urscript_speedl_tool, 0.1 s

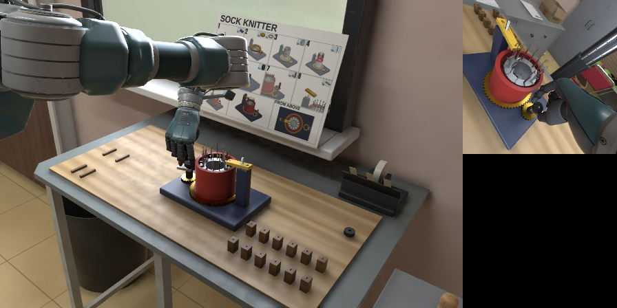R -92 550 953, 0 100 1, -20 1 -98, 3, tips 1 35 124, 30 59 125, 6 45 70, -10 42 62, -21 41 57. Base. Camera 636, 2 48 88, 100 -4 0

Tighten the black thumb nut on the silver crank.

speedl(in_tool([0.000, 0.000, 0.000, 0.00, 0.00, 0.00]), a=5)
rq_move(255)
set_thumb([0.030, 0.000, -0.002])
set_index([-0.010, -0.011, -0.003])
set_middle([0.000, 0.000, 0.000])
set_ring([0.000, 0.000, 0.000])
set_little([0.000, 0.000, 0.000])
set_base([0.000, 0.000, 0.00])
